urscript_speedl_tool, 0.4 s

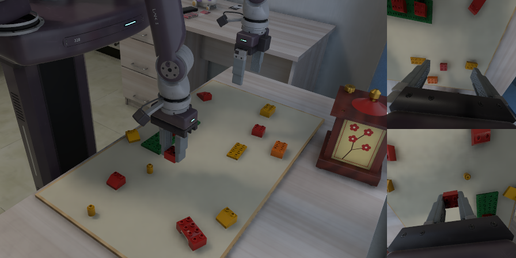R -21 508 640, 0 100 -1, -82 1 58, 31. L 170 414 885, 0 100 0, 58 0 81, 94. Base. Camera 583, 3 57 82, 100 -5 0

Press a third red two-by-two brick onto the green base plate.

speedl(in_tool([-0.102, 0.129, 0.001, 0.00, 0.00, 0.00]), a=5) # right
rq_move(199) # right
speedl(in_tool([0.000, 0.000, 0.000, 0.00, 0.00, 0.00]), a=5) # left
rq_move(0) # left
set_base([0.000, 0.000, 0.000])
